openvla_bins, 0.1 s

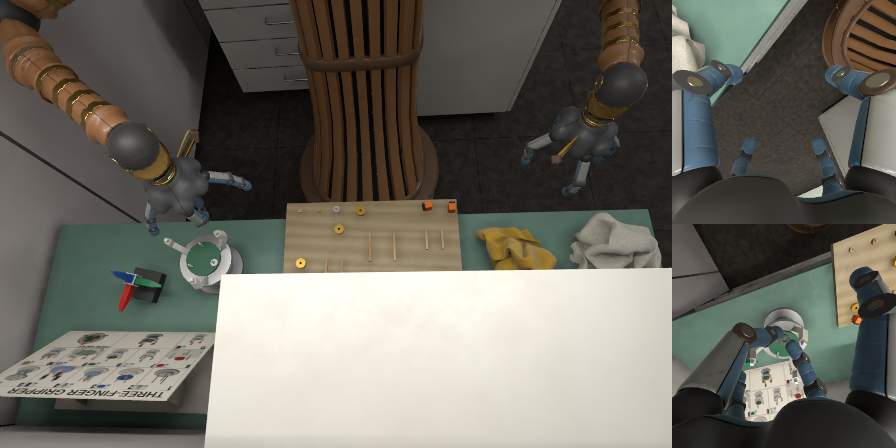R -312 -37 1006, 11 33 94, 44 83 -35, 12, tips 0 -15 179, 116 0 176, 0 16 179, -116 0 177. L 559 -162 1080, 10 33 94, -99 2 10, 150, tips 0 85 179, 85 0 179, 0 -84 179, -84 0 179. Base. Camera 1125, -10 -33 -94

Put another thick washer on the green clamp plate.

121 141 136 128 128 128 0 128 128 128 128 128 128 128 128 128 128 128 128 128 128 128 128 128 128 196 128 128 128 128 128 128 128 128 128 128 128 128 128 128 128
